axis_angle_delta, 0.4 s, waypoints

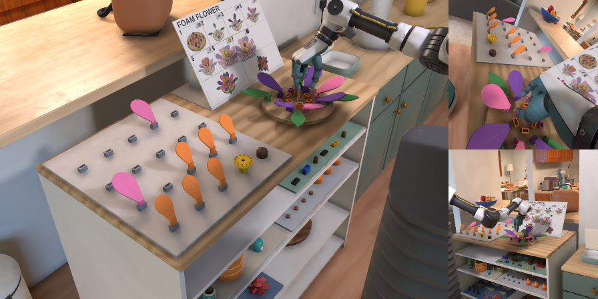R 458 -471 109, -7 14 -99, 79 61 3, 15, tips 15 26 124, 15 69 126, 7 43 74, -10 40 66, -22 39 60. Base. Camera 157 745 774, 35 -73 -59, -91 -42 -2

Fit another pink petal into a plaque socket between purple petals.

position: 2.4 1.4 3.2; rotation: -0.93 -0.35 0.13 13.9; gripper: 1.6; thumb: 0.0 0.0 0.0; index: 0.0 0.0 0.0; middle: 0.0 0.0 0.0; ring: 0.0 0.0 0.0; little: 0.0 0.1 -0.1
base: 0.0 0.0 0.0
